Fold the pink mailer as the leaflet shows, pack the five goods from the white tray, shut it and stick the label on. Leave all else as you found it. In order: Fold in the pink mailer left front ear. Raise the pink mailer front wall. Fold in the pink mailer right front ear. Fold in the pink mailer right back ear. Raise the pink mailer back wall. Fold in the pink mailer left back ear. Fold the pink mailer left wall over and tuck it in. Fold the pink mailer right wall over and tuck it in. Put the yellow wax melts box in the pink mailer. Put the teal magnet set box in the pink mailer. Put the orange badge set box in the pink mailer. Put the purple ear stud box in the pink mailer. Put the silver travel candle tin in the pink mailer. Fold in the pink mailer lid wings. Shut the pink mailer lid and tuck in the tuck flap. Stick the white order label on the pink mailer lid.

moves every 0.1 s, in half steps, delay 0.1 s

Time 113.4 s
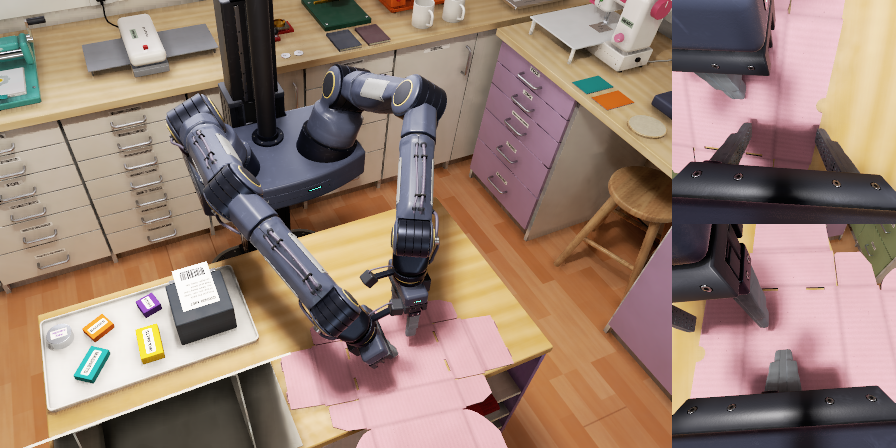C547 R540762404554583515530498405000e458695452 L546756422502600492474508596080e551674501

hold
R501502506
hold
R501504506501500502500 L501500502498500501493
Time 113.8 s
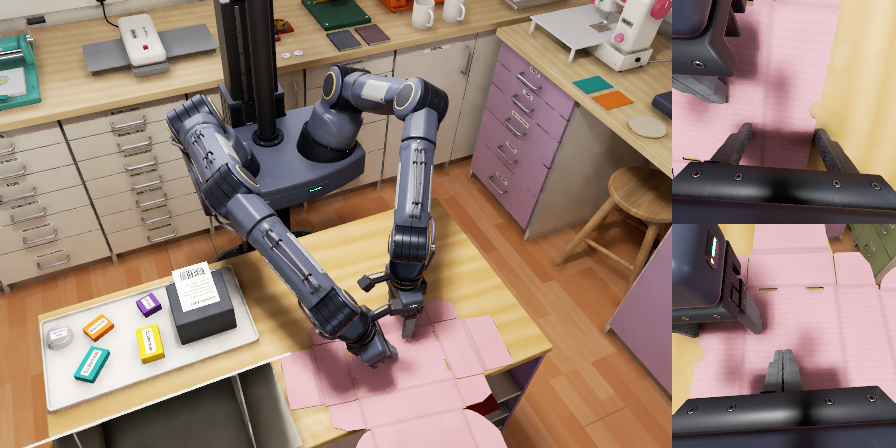C547 R540762404554583515529498404000e458694452 L545764426502600495474505597080e552674501

R502510506503504503500 L501500502496502500500
R503518507503506503500 L501502502496504500500
R505524507503508503500 L501502502495504498514
R504528509502508504500 L503504497496504500503
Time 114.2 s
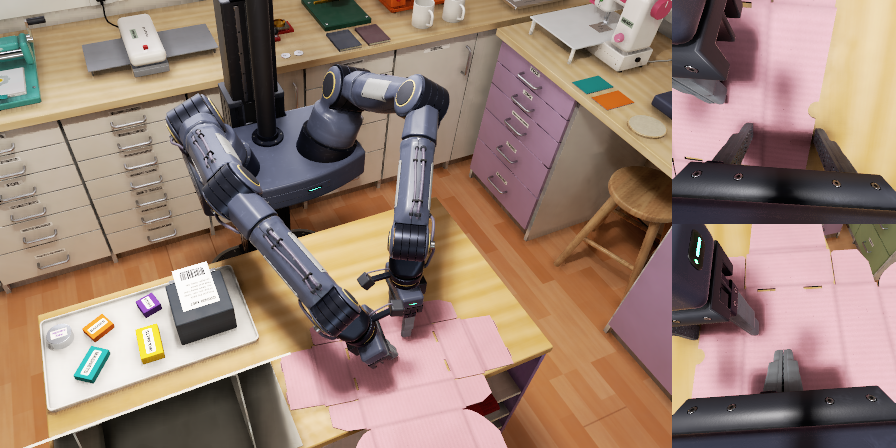C547 R540762404554583514526499404000e458694452 L545764426502600493476507597073e553674502

R504528514502504504500 L506506484
R503528516 L507508482
L506508484497500499500
hold
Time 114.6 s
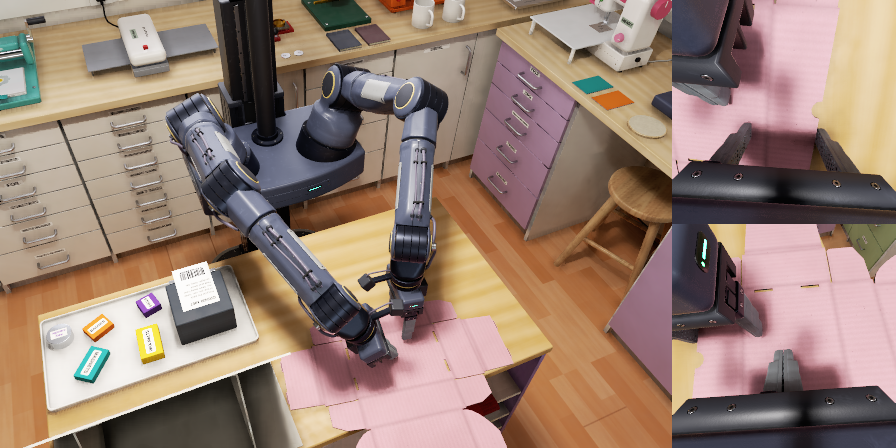C547 R540763404554584511523498403000e458693452 L545764425501600493477507597081e553675501

hold
hold
hold
L508464479
L512428467
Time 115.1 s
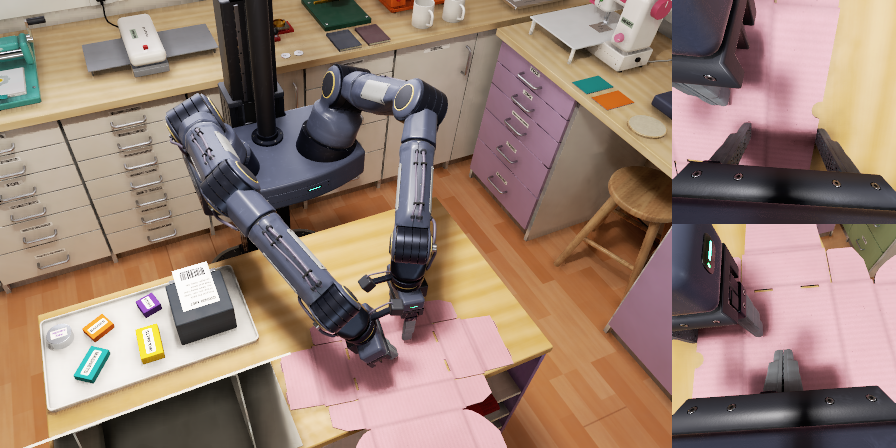C547 R540763404554584511523498403000e458693452 L545764425501600494477506597081e552676500

L511422454
L507456462496500500486
L507482471
L505496481
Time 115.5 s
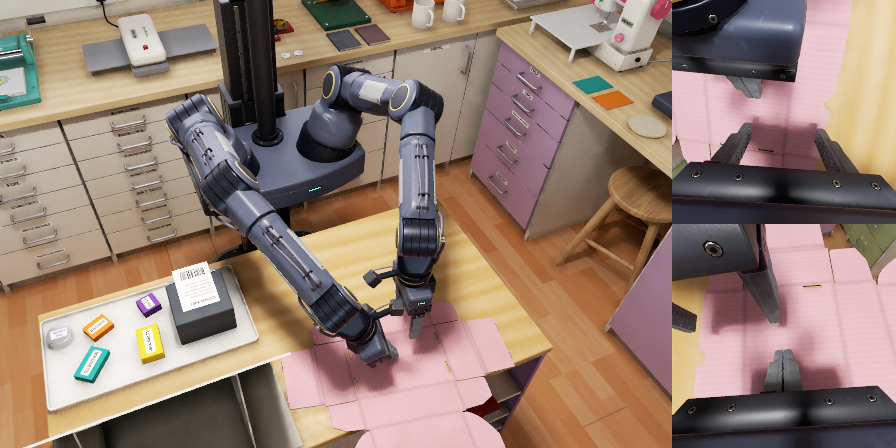C547 R540763404554583511523498403000e457692452 L548752417502600492477509597080e549676499

hold
hold
hold
hold
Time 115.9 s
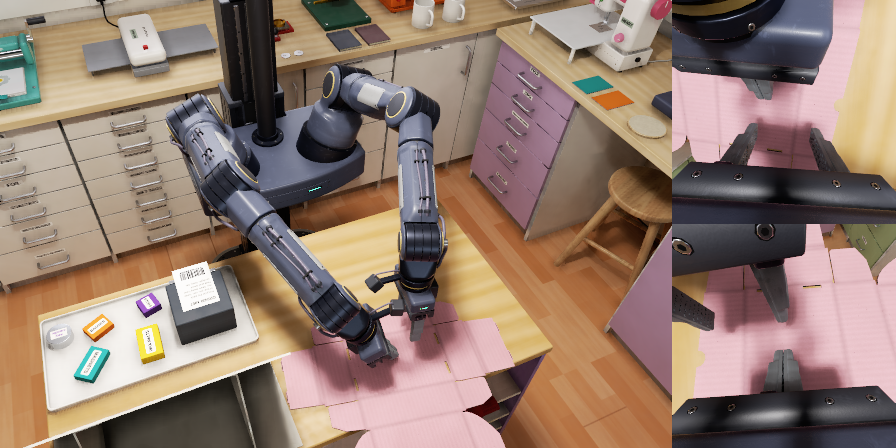C547 R540763404554584511523498403000e457692452 L548752415502600491477509597066e548678497

hold
R502516514 L523502512502500499460
R498504512503500503500 L545504524504500500460
R498492512 L557506532504500500460
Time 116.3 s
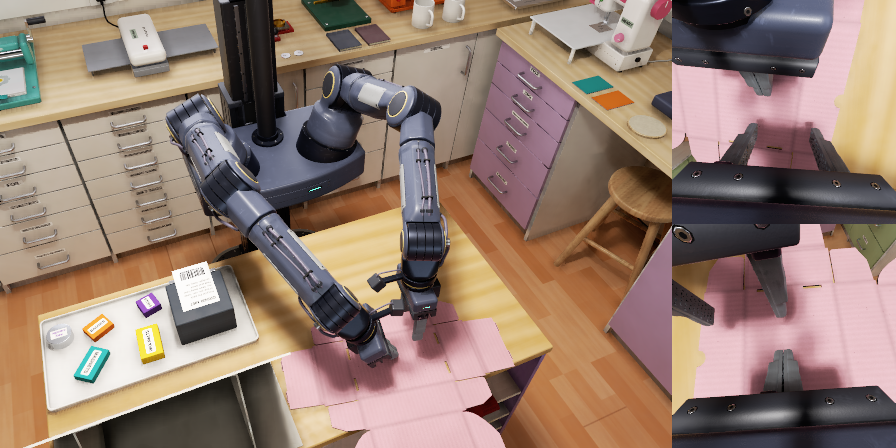C547 R540762404553584512523499403000e458692452 L551753416502600492477508597066e549678498

R496482511503502501500 L554504533503502501500
R493478518 L553504532503502501500
R489484531 L555504531504502500460
R489494540 L552506530504500500460
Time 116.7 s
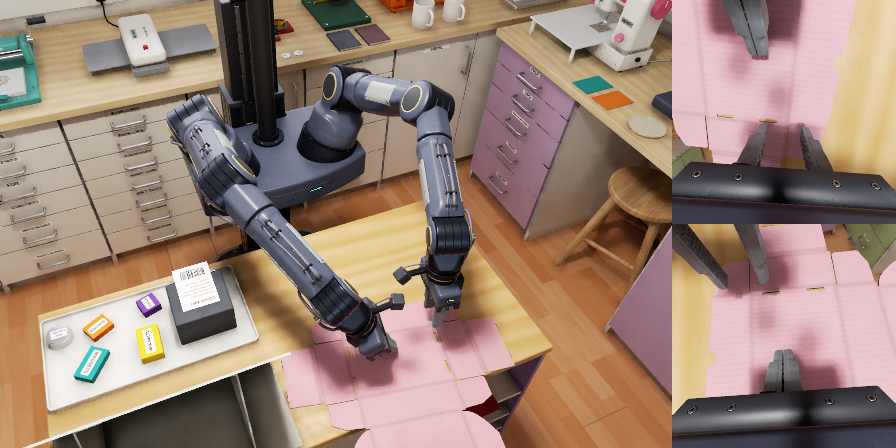C547 R540760407553584512522500402000e456688453 L563754422501600494478506597034e556677502

R489498540 L553506532504500500500
R490498542 L553506532
R490498543 L555506531503502501500
R490498542 L555506531504500500500
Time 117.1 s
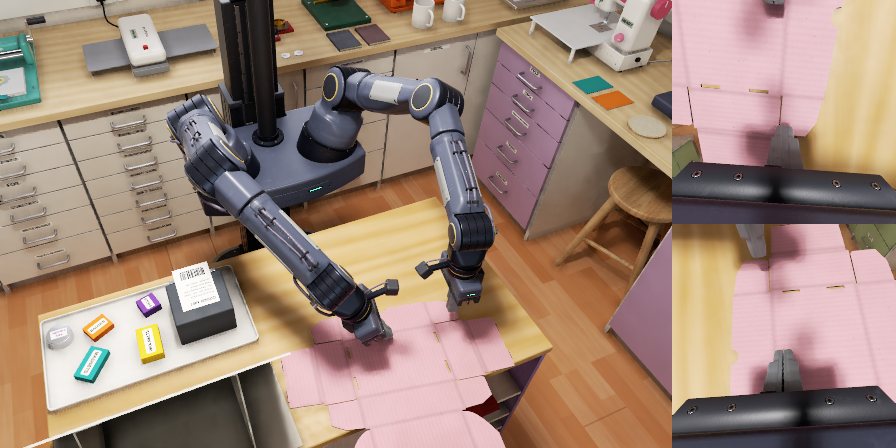C547 R538759415553584512522500402000e451680454 L574755428501600497478503598000e561677505

R490500537 L547510528504500500500
R493510525 L528528519
R498522512 L508544508
R502532504 L496542502
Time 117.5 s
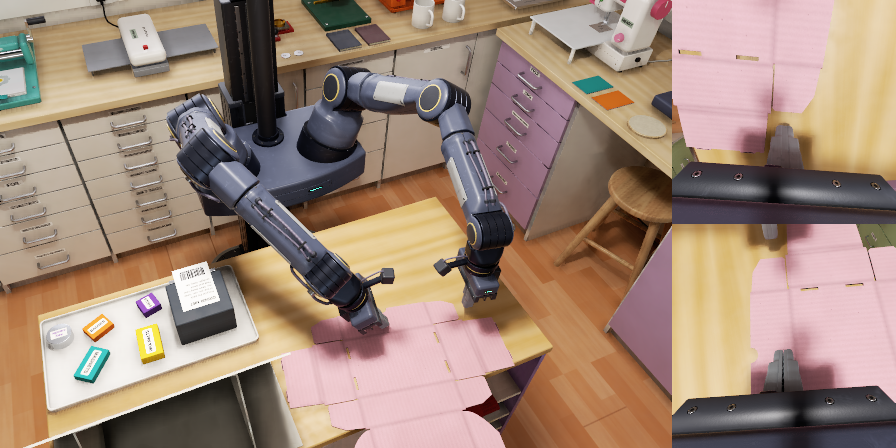C547 R536761421553584512522500402000e448676455 L582759433500600499479501598000e566679507

R503530501 L496524500500500500500
R502524504 L496514502
R504524505 L497512499
L495508498
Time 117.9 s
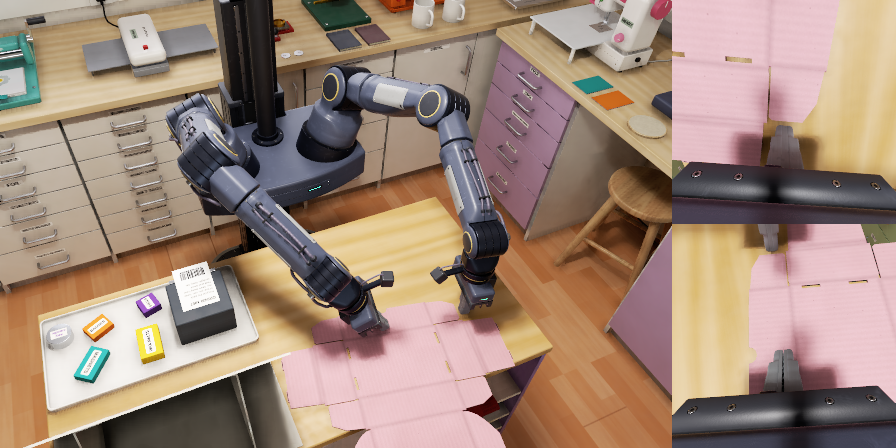C547 R537762421554583512522500402000e449678454 L581765433500600499479501598000e566682506

L490502498
L482502495
L476502495
L479502496
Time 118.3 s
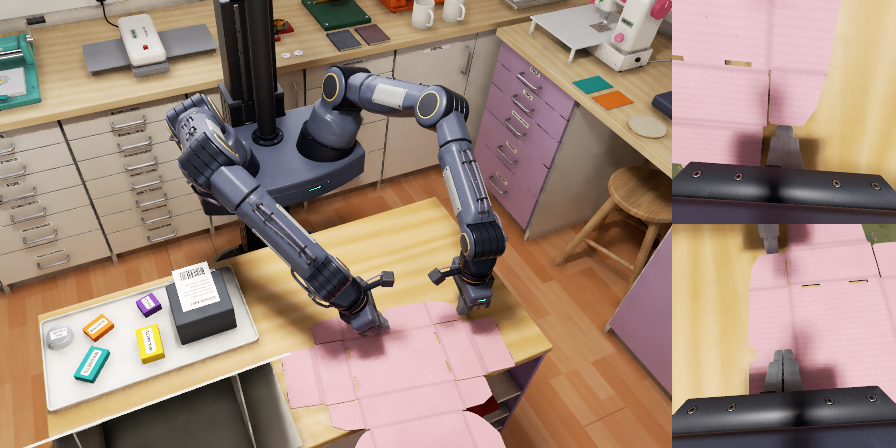C547 R537763421553584512522500402000e449678454 L580765432501600500478501598000e565682506

hold
R507524506 L483498496
L481494497
L481488497
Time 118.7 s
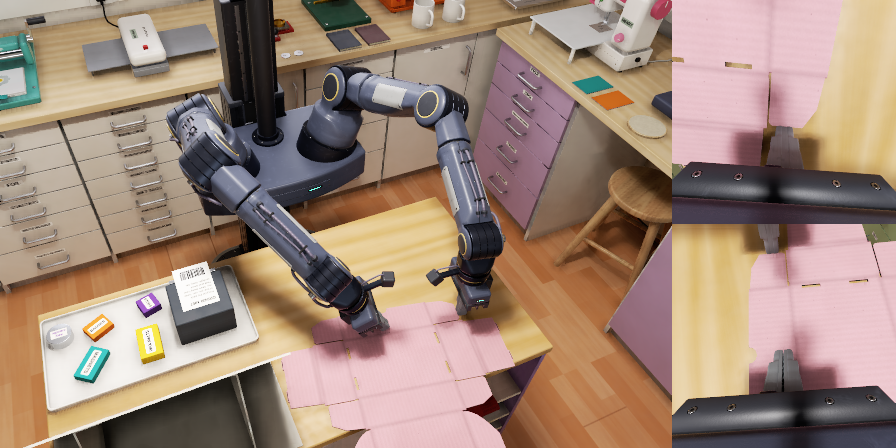C547 R537763421553584512522500402000e449678454 L580765432502600500478501598000e565682505

L479480496
L477474497
L474470496
L472466495
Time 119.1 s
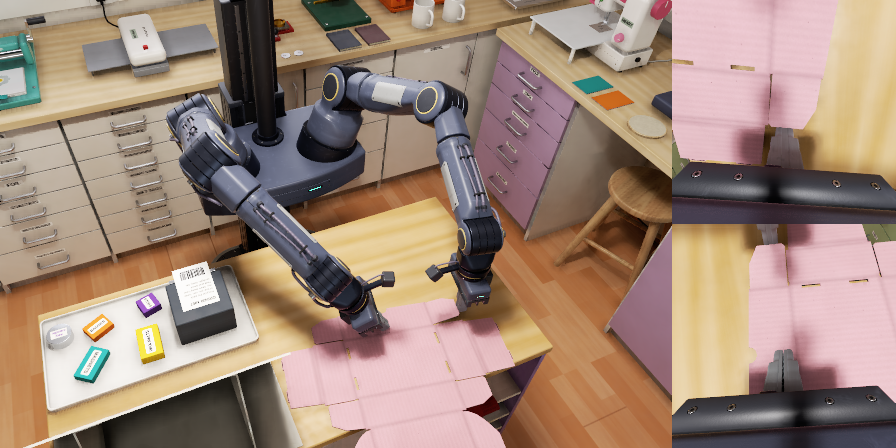C547 R537763421553584512522500402000e449678454 L579760432502600500478501598000e564680506

L467464495
L462468493
L457474490e490490498
L450488489
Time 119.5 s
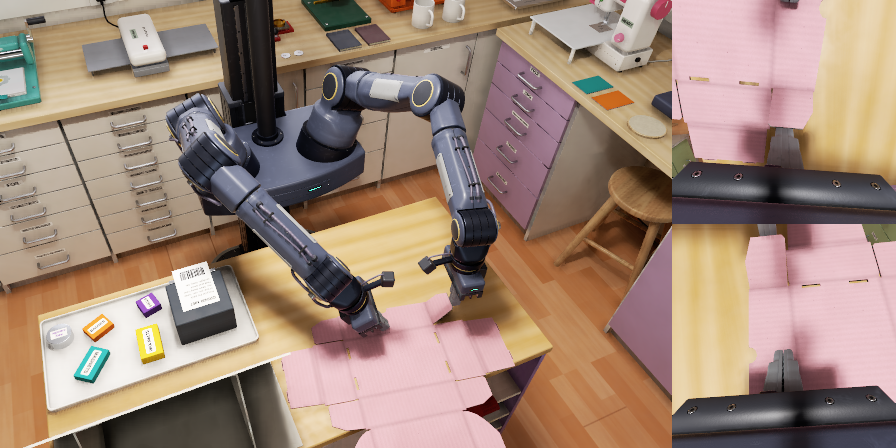C547 R537763421553584512522500402000e449678454 L573754431501600499478501598000e562676506

L443500490
L441510489
L445516489
L452526490
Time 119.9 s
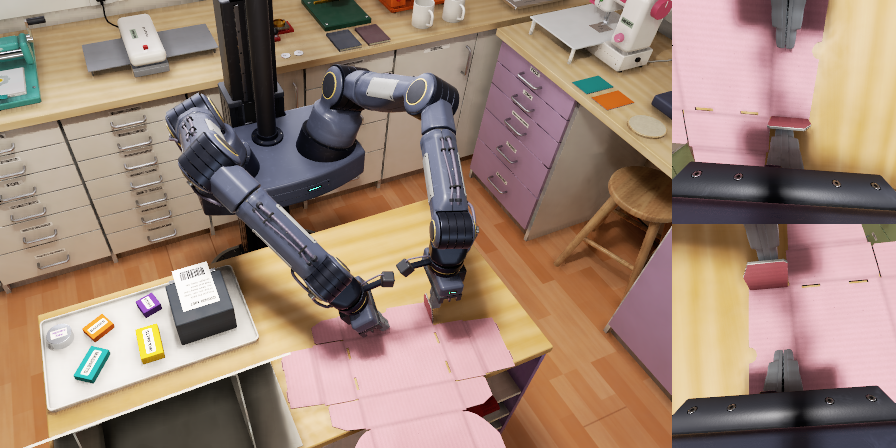C547 R537763421553584512522500402000e449678454 L562754428500600500479501598000e559675504

L459534492
L472538495
L483536496
L494524501
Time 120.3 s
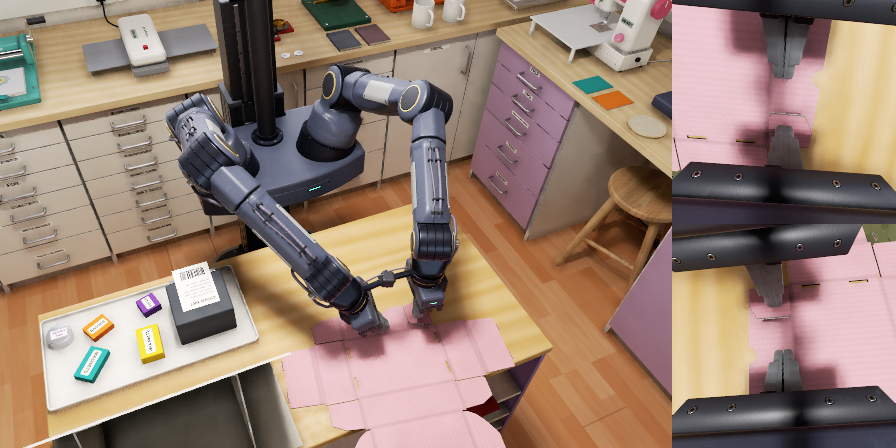C547 R537763421553584512522500402000e449678454 L554761427500600499478501598000e555677501

hold
hold
R501502502
R499482494
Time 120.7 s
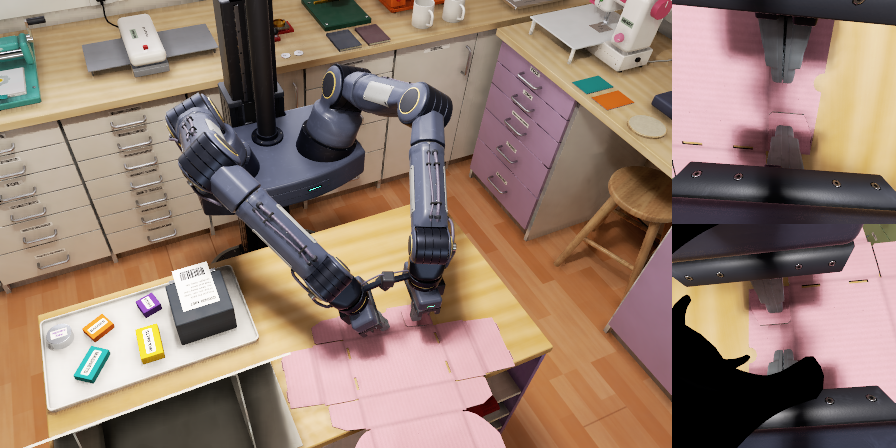C547 R537763421553584512522500402000e449678454 L554762426500600499479501598000e555678501

R505476465 L501502502
R512480436
R517494423
R519498422
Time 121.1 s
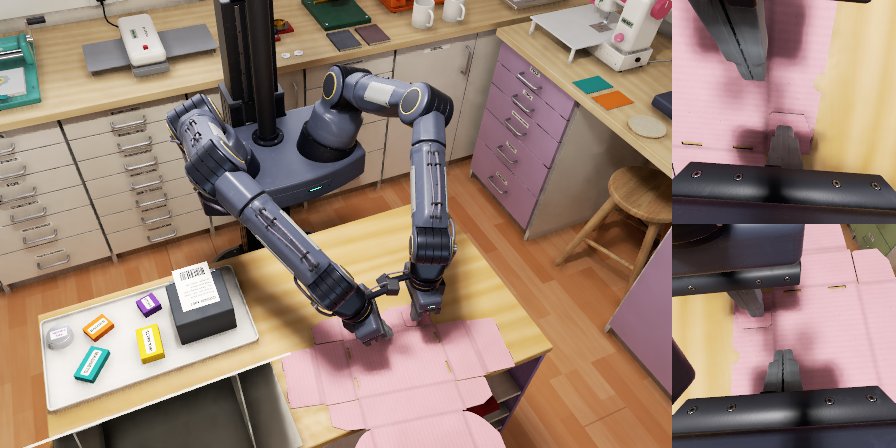C547 R539759412553584513522501402000e451681454 L554762426500600500479500598000e555678501

R514510446
R507522471
R504528489
R503528497 L503500501
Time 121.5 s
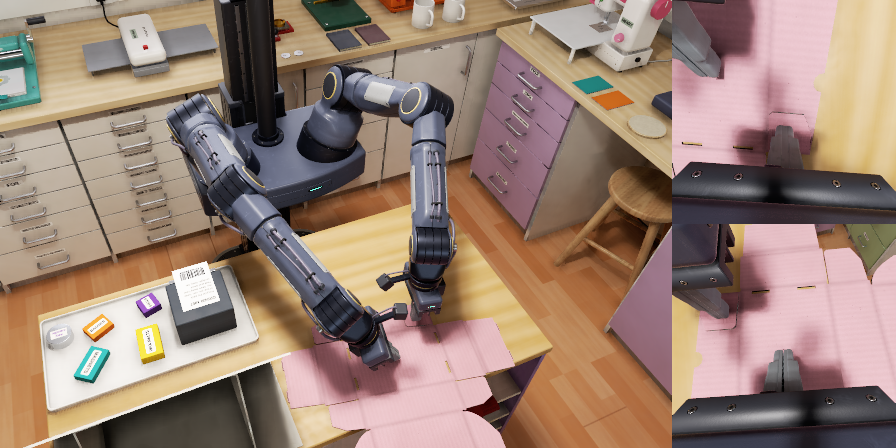C547 R541762401553584513522501403000e460696453 L554762426500600500479500598000e555677501

R503524501 L515486509
L531468515500500500540
R501524502 L530470513500500500540
L511488506500500500540
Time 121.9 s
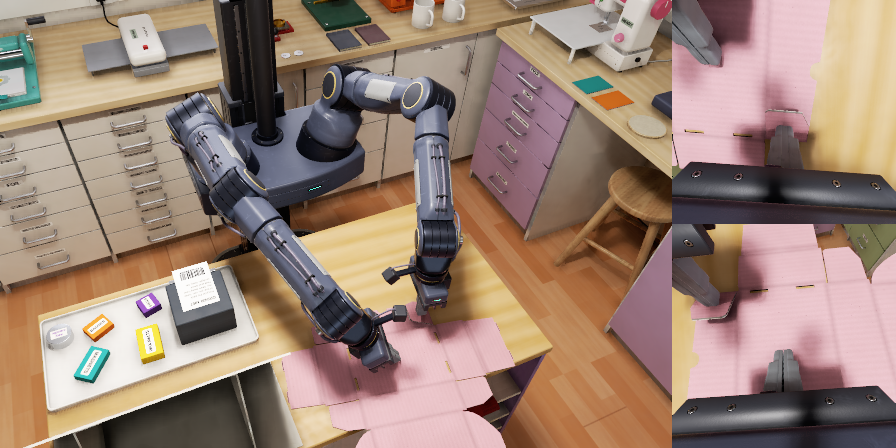C547 R541763401554583513522501402000e461698453 L558758428500600499479501598000e557676503

L500498500500500500540
L498500501500500500540
L500500500500500500540
L501500502500500500535
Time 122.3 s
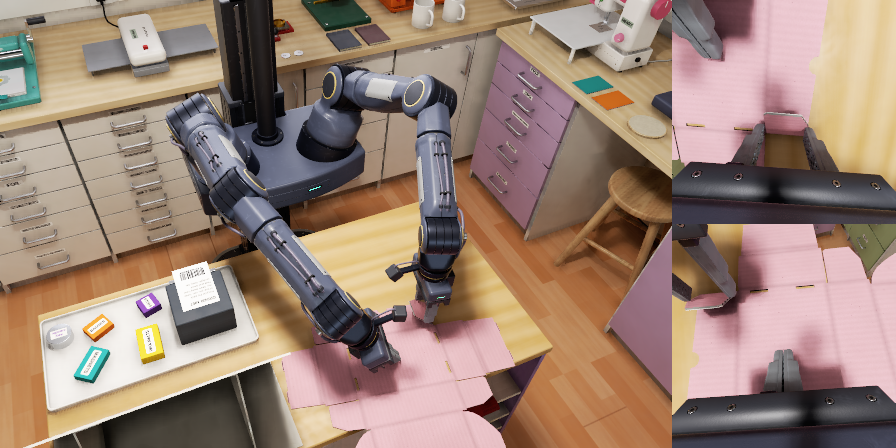C547 R541763401554583513522501402000e461698453 L558758429500600499479501598056e557675503

hold
hold
hold
L502498499498500501492
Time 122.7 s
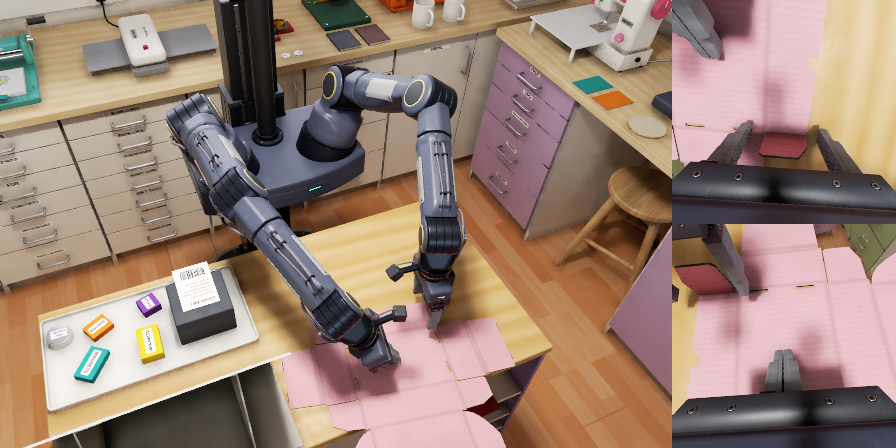C547 R541763401554583513522501402000e461698453 L558758429500600499479501598084e558675504

L517492499486500497500
L534486498471500493500
L533474490471500493500
L518466477478500494500
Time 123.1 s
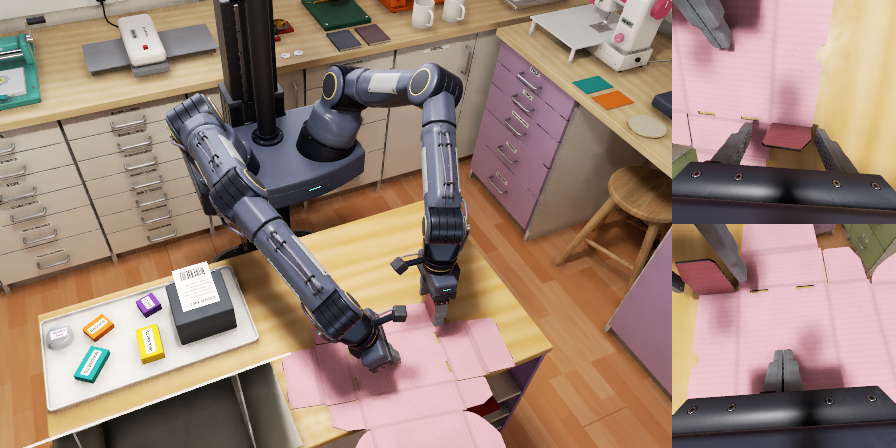C547 R541763401554583513522501402000e461698453 L563756428503599486479514597076e560671508

L509464466488500498500
L508464459
L509470455
L509476450
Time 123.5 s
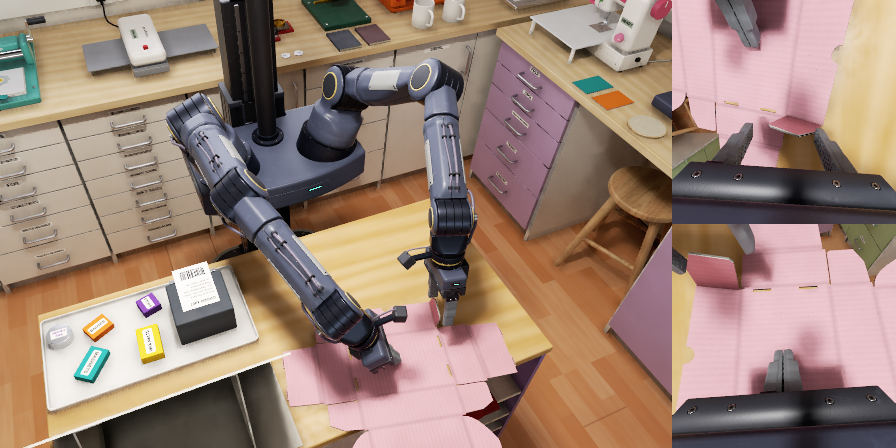C547 R542762400554583512522500402000e461698453 L565749422504598480479520596077e561669509

L510486448497500499500
L509498446
L508510448
L507516456497500499531
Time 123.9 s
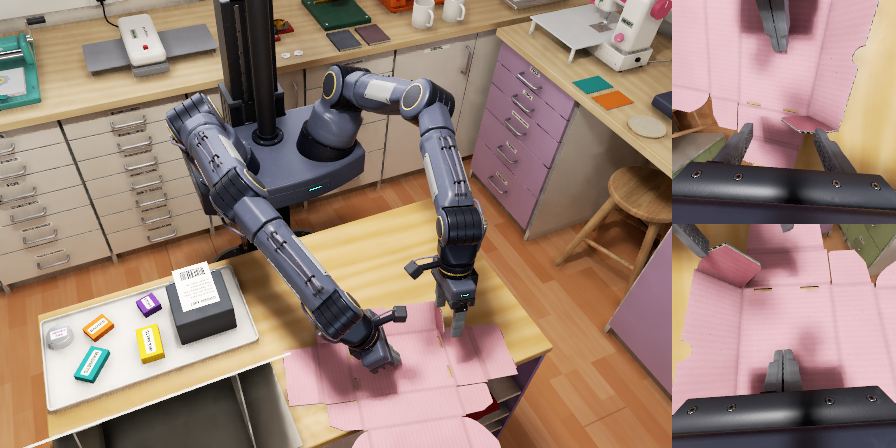C547 R542763400554583511521499402000e461698453 L567745412504598480479520596077e556676502

L501510493
L493502534
L488510564
L482522573500500500500
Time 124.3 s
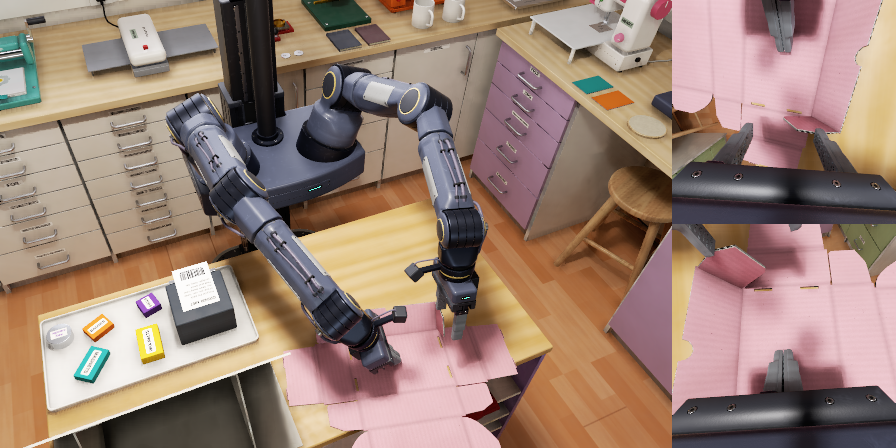C547 R542763400554583511522499402000e461698453 L567745413504598480479520596083e555678500

L464530562510500502500
L441526539517500504500
L420518511518500505500
L411510491515500504500
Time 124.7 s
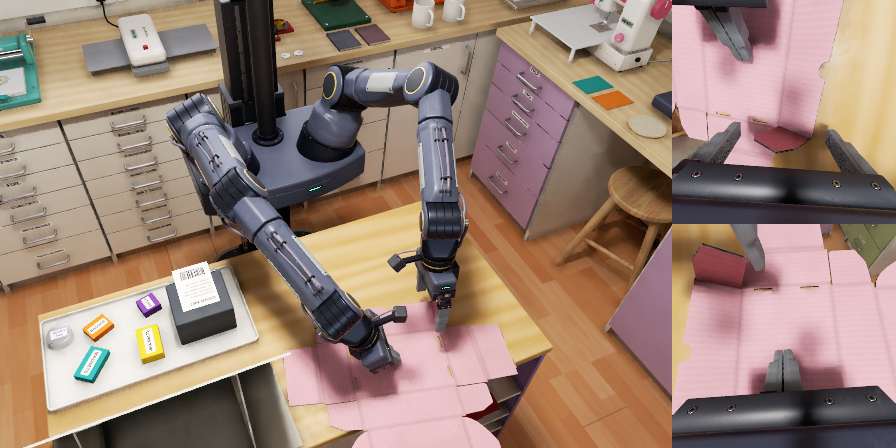C547 R542763400554583512522499402000e461698453 L558751424503599487479513597108e558669507

L435504487510500502500
L472502495
hold
hold
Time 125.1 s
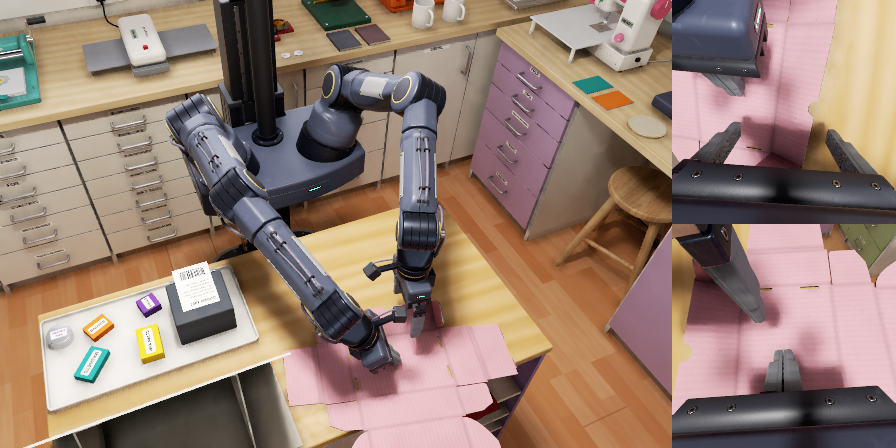C547 R542763400554583512522499402000e461698453 L547752422501600493479507597108e551672502

L505520507500506500476
L507542512500510500472e520520500
L507552510500508500500
L503544503
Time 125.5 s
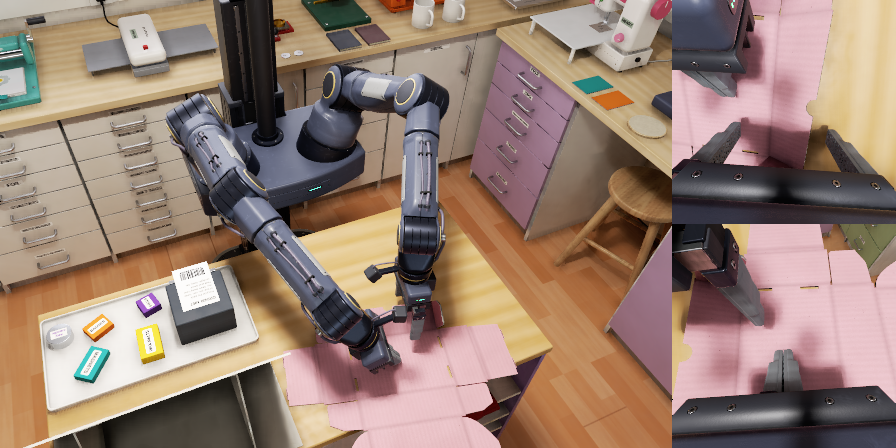C547 R542763400554583511522499402000e461698453 L548757423501600493483507598105e553673502

L502520490
L505498481
L502478475
L504468474500500500492
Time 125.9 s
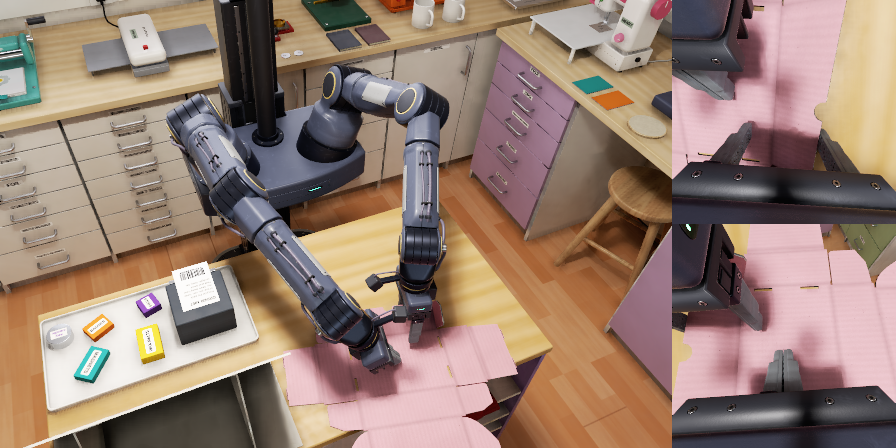C547 R542763400554583511522499402000e461698453 L549761421501600493484507598081e553678500

L504468470
L504476468497500499483
L504480470
L503488472497500499479
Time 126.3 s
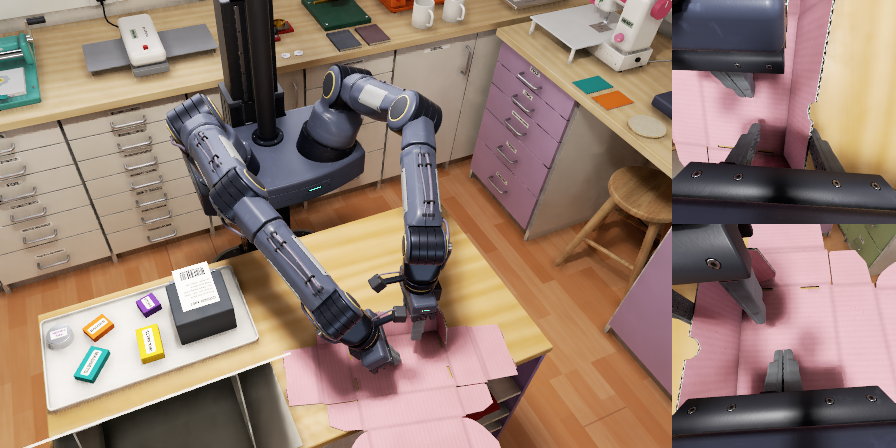C547 R542763400554583511521499402000e461698453 L550754416501600494484506598056e550681497

L506500484
L507514501500500500478
L510528518505500502500
L510538524510500502491
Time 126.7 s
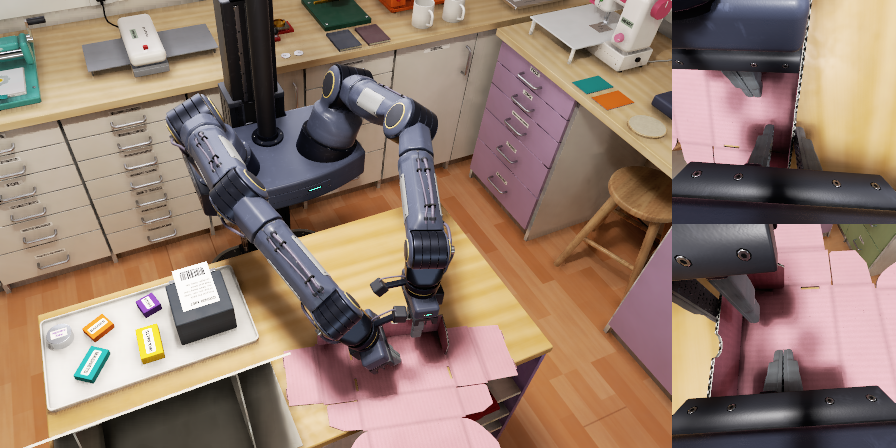C547 R542762400554583511521499402000e461698453 L551755415501600495484505599021e548684495

L506546519509500500500
L500540511
L500524504
hold
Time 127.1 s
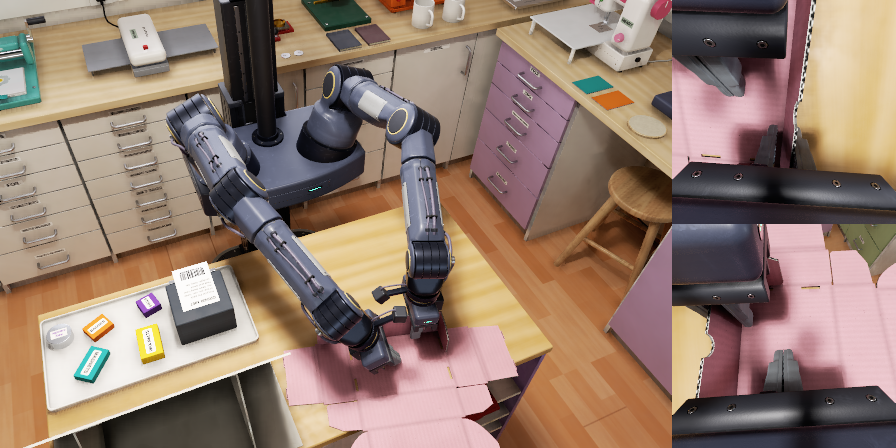C547 R542763400554583511521499402000e461698453 L552763417500600499484501599016e549687494

L501502502
L501500502500500500484
L500500500
hold
hold
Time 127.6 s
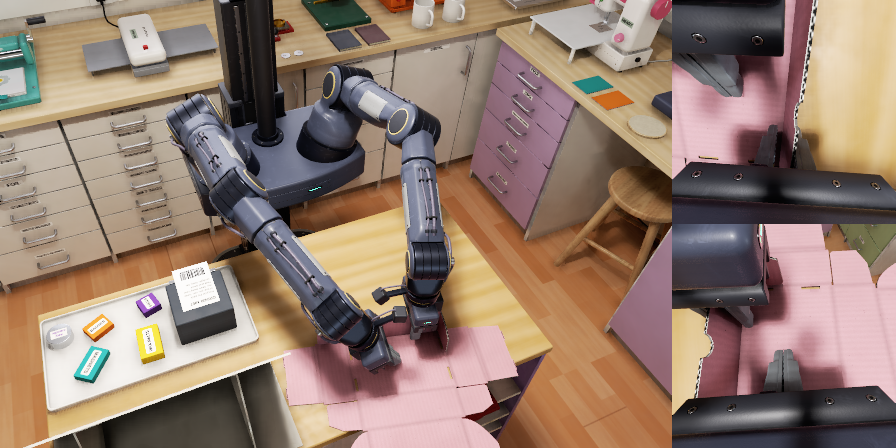C547 R542763400554583511521499402000e461698453 L552763417500600499484501599016e549687494

hold
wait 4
L499500503
hold
hold
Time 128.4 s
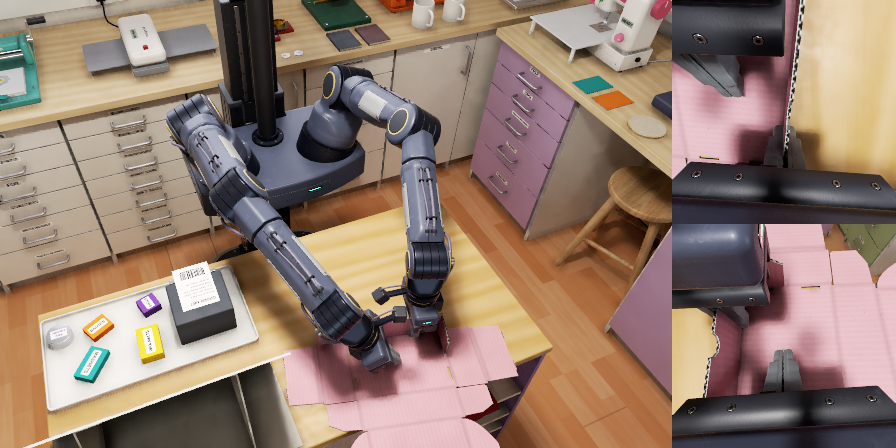C547 R542763400554583511521499402000e461698453 L552763417500600499484501599002e549687494

R499490503502506504500
R496458502502510504500 L497502508
R489440524501506502500 L492502532501496502500
R476450556500498500500 L485502561503494501500
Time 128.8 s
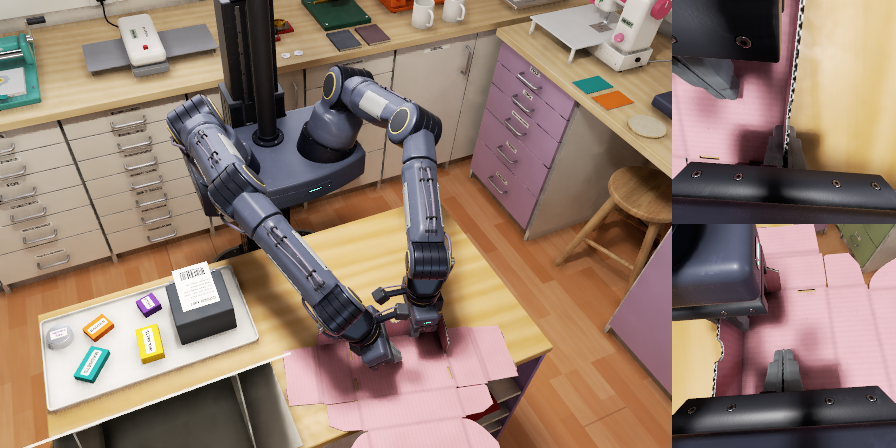C547 R541758400553584510517500402000e460695453 L552763418500600498484502599002e550686495

R468460577500492500500 L482502580503492501500
R465460585500490500500 L479502588503492501500
R463462586501490502500 L480502589503490501500
R460466585501490502500 L480502589503492501500
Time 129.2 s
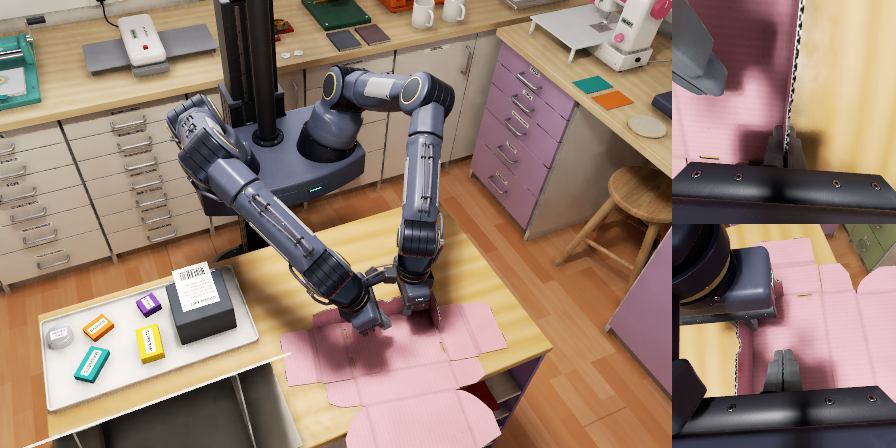C547 R535749416553584512522500403000e449675455 L548763433500600499478501598002e555673504

R455472583498490505500 L481502587503492501500
R450480581498490510500 L480502585503492501500
R443488579497492514500 L480504585503490501500
R438494577496492517500 L481504587501490502500
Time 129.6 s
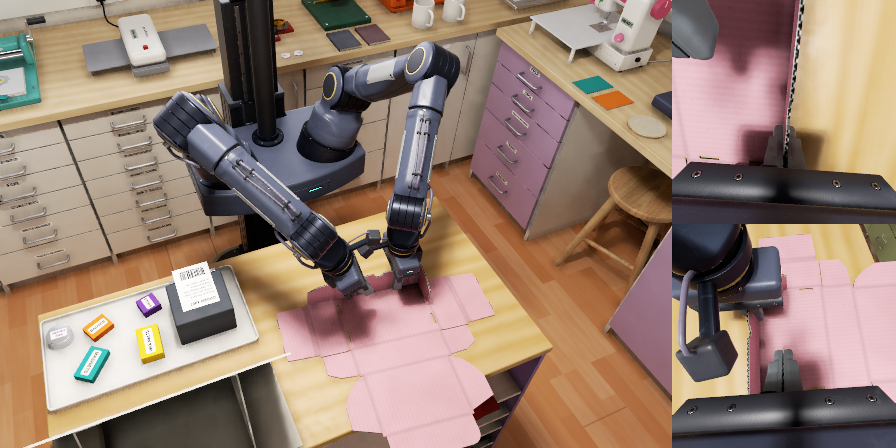C547 R526744433548587514529500404000e439661462 L544763451500600499472501596002e558661514

R434496574495492518500 L481504587503492501500
R435498576493492518500 L479504588503492501500
R436498574493494518500 L480504585503492501500
R434498574495494519500 L480504585503490501500
